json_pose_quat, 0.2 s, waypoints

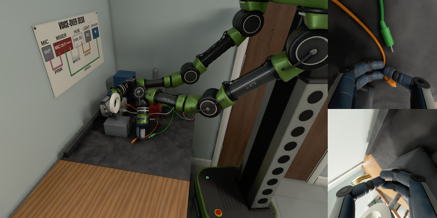R 799 -77 105, 36 73 -58, -59 -30 -75, 0, tips 0 -4 127, 12 4 129, -12 4 129. L 626 -4 3, 14 2 -99, -17 98 0, 0, tips 0 8 131, 12 -5 132, -12 -4 132. Base. Camera 571 786 688, -7 -84 -54, -100 7 2
{"right": {"position": [0.799, -0.077, 0.105], "rotation": [0.458, -0.806, 0.375, -0.012], "gripper": 0.000, "thumb": [0.000, -0.004, 0.127], "index": [0.012, 0.004, 0.129], "middle": [-0.012, 0.004, 0.129]}, "left": {"position": [0.626, -0.004, 0.003], "rotation": [0.072, -0.087, 0.994, 0.006], "gripper": 0.000, "thumb": [0.000, 0.008, 0.131], "index": [0.012, -0.005, 0.132], "middle": [-0.012, -0.004, 0.132]}, "base": [0.000, 0.000, 0.000]}

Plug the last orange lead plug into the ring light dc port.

{"right": {"position": [0.799, -0.078, 0.106], "rotation": [0.458, -0.805, 0.378, -0.016], "thumb": [0.000, 0.000, 0.125], "index": [0.012, 0.001, 0.128], "middle": [-0.012, 0.001, 0.128]}, "left": {"position": [0.606, 0.019, 0.006], "rotation": [0.098, -0.085, 0.991, 0.006], "thumb": [0.000, 0.002, 0.127], "index": [0.012, -0.002, 0.129], "middle": [-0.012, 0.000, 0.129]}, "base": [0.000, 0.000, 0.001]}
